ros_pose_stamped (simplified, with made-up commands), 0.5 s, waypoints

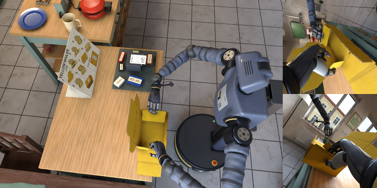R 479 24 930, 1 68 -73, -1 73 68, 27, tips 15 27 124, 21 68 125, 4 69 125, -12 67 122, -27 67 109. L 475 279 956, 62 -6 -78, 7 100 -3, 29, tips 15 -17 125, 15 -79 125, 6 -43 74, -10 -40 66, -21 -39 59. Base. Camera 472 551 2304, 8 -42 -90, -99 -13 -3
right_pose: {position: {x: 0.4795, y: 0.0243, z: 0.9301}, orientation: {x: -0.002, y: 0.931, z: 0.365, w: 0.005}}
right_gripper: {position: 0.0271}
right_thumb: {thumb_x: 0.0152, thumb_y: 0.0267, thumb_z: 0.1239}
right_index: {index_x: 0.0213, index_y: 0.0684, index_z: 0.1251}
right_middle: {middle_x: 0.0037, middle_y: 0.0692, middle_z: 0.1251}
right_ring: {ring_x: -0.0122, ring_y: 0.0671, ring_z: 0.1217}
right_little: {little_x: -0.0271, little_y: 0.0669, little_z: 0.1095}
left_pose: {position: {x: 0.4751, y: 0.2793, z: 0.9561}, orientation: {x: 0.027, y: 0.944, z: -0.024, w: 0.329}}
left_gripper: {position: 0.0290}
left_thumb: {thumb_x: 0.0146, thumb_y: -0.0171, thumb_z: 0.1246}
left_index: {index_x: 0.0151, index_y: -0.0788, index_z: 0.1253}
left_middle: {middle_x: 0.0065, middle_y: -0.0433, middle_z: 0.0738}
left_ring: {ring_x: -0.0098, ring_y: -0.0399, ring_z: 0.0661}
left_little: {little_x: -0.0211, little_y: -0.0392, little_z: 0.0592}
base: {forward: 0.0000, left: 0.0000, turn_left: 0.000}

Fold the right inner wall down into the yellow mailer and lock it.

right_pose: {position: {x: 0.4795, y: 0.0244, z: 0.9292}, orientation: {x: -0.001, y: 0.931, z: 0.365, w: 0.004}}
right_gripper: {position: 0.0258}
right_thumb: {thumb_x: 0.0147, thumb_y: 0.0274, thumb_z: 0.1242}
right_index: {index_x: 0.0213, index_y: 0.0675, index_z: 0.1252}
right_middle: {middle_x: 0.0037, middle_y: 0.0678, middle_z: 0.1250}
right_ring: {ring_x: -0.0120, ring_y: 0.0656, ring_z: 0.1212}
right_little: {little_x: -0.0271, little_y: 0.0663, little_z: 0.1095}
left_pose: {position: {x: 0.5113, y: 0.2745, z: 0.9008}, orientation: {x: 0.030, y: 0.943, z: -0.024, w: 0.330}}
left_gripper: {position: 0.0103}
left_thumb: {thumb_x: 0.0154, thumb_y: -0.0290, thumb_z: 0.1242}
left_index: {index_x: 0.0157, index_y: -0.0651, index_z: 0.1248}
left_middle: {middle_x: 0.0065, middle_y: -0.0434, middle_z: 0.0738}
left_ring: {ring_x: -0.0099, ring_y: -0.0398, ring_z: 0.0661}
left_little: {little_x: -0.0211, little_y: -0.0398, little_z: 0.0584}
